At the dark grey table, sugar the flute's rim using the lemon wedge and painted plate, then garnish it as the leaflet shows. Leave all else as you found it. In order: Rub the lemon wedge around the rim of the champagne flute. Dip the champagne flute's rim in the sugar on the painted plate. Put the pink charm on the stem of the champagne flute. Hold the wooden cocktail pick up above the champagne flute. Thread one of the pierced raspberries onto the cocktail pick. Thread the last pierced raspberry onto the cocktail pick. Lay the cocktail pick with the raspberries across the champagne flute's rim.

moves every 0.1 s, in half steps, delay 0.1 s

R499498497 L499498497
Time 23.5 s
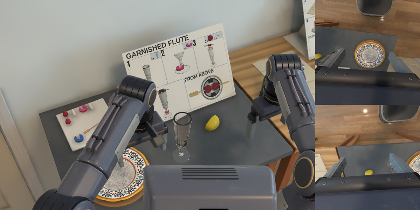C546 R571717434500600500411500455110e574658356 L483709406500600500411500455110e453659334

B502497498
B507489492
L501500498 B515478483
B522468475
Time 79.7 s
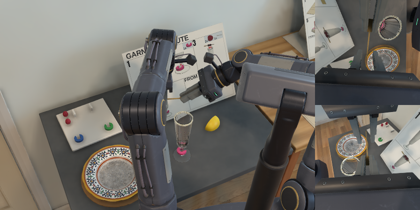C546 R512726476418557493492501600009e613666429 L497726474500600500509500400026e487658397

L494476499502502501500
L486466502502506501500
L468468507505512503505
L443484512509520504500
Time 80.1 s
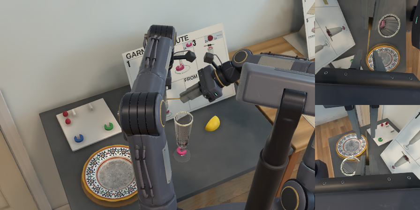C546 R512726476418557493492501600009e613666429 L496721475499600501507501400026e486658397

L416502521512530508500
L395520529513538511500
L385536531514544512500
L385544531515544514500
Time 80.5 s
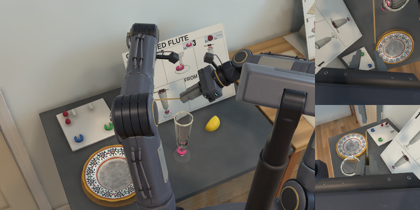C546 R512726476418557493492500600009e613666429 L479722479495600509485508401031e481658396

L385550531514544516500
L381556533514544516500
L384560532514542518500
L391562531513540520500
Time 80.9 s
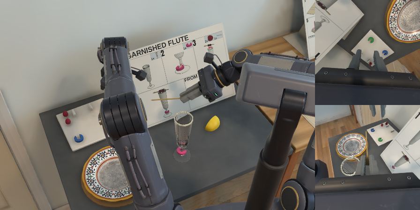C546 R512726476418557493492500600009e613666429 L454732487490597521453514413031e474661399

L392568530513540520500
L392572530513538520500
L396572530510536520500
L396574530509536522500
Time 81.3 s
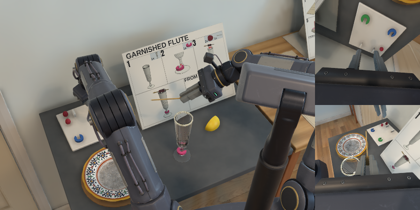C546 R511726476418557493492500600009e613666429 L430747493485593533428513431031e467666405

L405570527509534522500
L420562523508528520500
L438550518506522514500
L458534513506514510500
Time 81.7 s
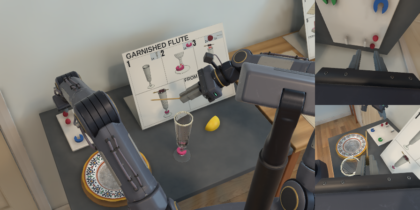C546 R511726476418557493492500600009e613666429 L410762499480589542413504451031e456675412

L479516506504508506500
L495504502
hold
hold
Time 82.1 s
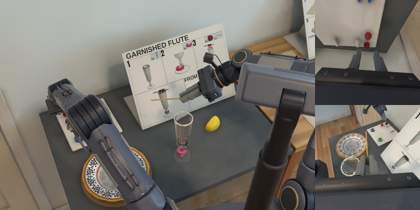C546 R511726476418557493492501600009e613666429 L404767501479587545409500458031e451680414

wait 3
L503498499
hold
L503498499
hold
hold
L502504496
L503514495
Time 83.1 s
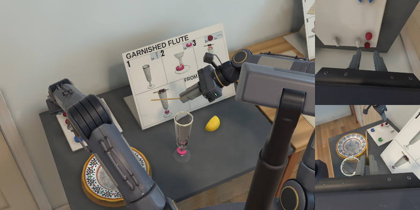C546 R511726476418557493492501600009e613666429 L404767501479587545409500458031e451680414

L504528495
L504538497
L504540497
L502540496
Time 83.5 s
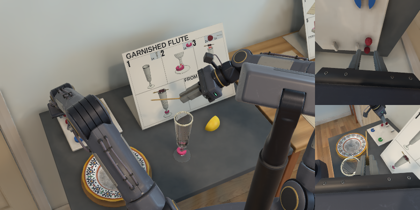C546 R511726476418557493492501600009e613666429 L404773501479587545409500458031e450681416

L502530496
L501520498
L501510498
L501506498
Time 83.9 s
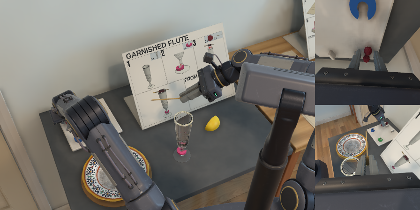C546 R511726476418557493492501600009e613666429 L404780501479587545409500458031e449684418

L501500498
hold
L501496498500500500497
L501496498500500500496
L501498498500500500508
hold
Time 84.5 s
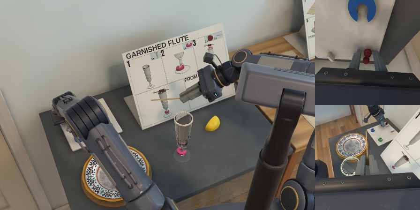C546 R511726476418557493492501600009e613666429 L404781500479587545409500458031e448685418

hold
L503496499502500501497
hold
hold
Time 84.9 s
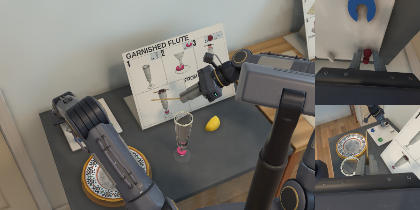C546 R511726476418557493492501600009e613666429 L404781501479587546409501458029e448685418

hold
L501498498500500500508
L501498498500500500497
hold
hold
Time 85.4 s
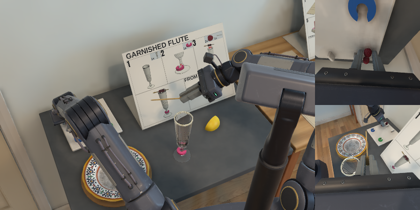C546 R511726476418557493492501600009e613666429 L404781501479586546409501458024e448685418

L501498498500500500496
L501498498500500500497
L501498498500500500497
hold
hold
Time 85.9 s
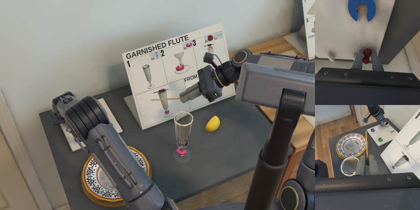C546 R511726476418557493492501600009e613666429 L404781501479586546409501458020e448685418

L503498499500500500496
L503498499500500500508
hold
L501498498500500500508
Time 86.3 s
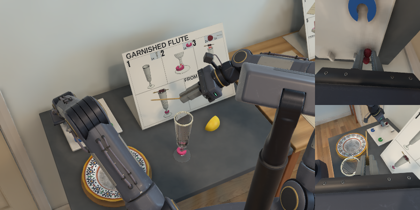C546 R511726476418557493492501600009e613666429 L404781501480587546409501458019e448685418

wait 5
L501490498
L504480497
L512464495502500496500
L524452492503500488500
L548442483505500471500
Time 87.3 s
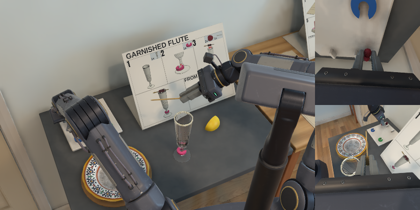C546 R511726476418557493492501600009e613666429 L405777500480587546409502458019e449683416

L574434476509500455500
L596428467510498443500
L610428462510500434500
L616424459511500427500
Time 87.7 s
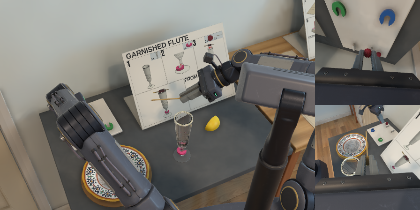C546 R511726476418557493492501600009e613666429 L419764496504586551414529458019e447676404

L617422457510502425500
L619422453508502424500
L617424452507504426500
L617422452506504425500
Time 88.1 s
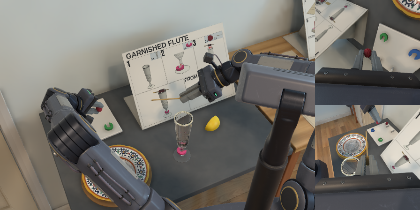C546 R511726476418557493492501600009e613666429 L443748487546569556441571461019e446672391

L611424454505506427500
L605430458504506433500
L595440464503506444500
L581456475502506459500
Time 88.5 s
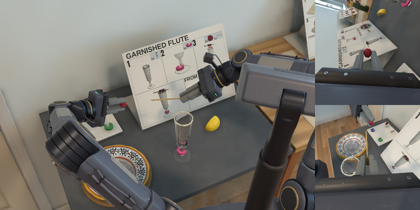C546 R511726476418557493492501600009e613666429 L466733478575535556484592465019e447670384

L564470487502504474500
L546484493500502487500
L526494497
hold
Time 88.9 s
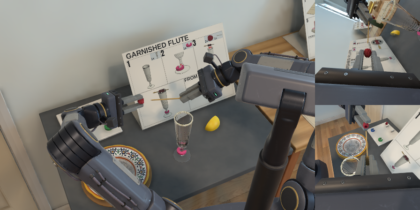C546 R511726476418557493492501600009e613666429 L480726474582517554503594466019e449669382

hold
L501500498
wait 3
L504498497
L505496498
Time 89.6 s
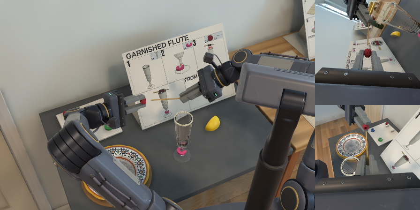C546 R511726476418557493492501600009e613666429 L481726474582517554503594466019e449668382

L510496498
L513496500
L520496501
L522496500
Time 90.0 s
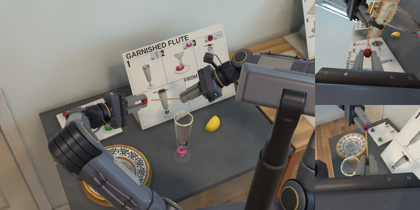C546 R511726476418557493492501600009e613666429 L483726474582517554503594466019e449668382

L523498498
L522498500
L526498502
L530498502
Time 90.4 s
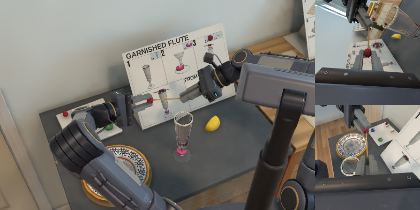C546 R511726476418557493492500600009e613666429 L487726475582517554503594466019e450667382

L538498501
L538498501
L538498501
L535498501
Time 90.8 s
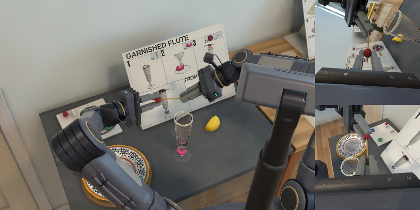C546 R511726476418557493492501600009e613666429 L494726476582517554503594466019e451667382

L529498501
L522498500502500501518
L514498498
L508498497
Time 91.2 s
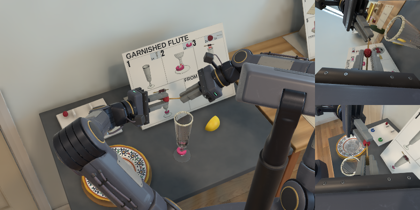C546 R512726476418557493492501600009e613666429 L500726476582517554503594466018e452667383

hold
hold
L501498498
hold
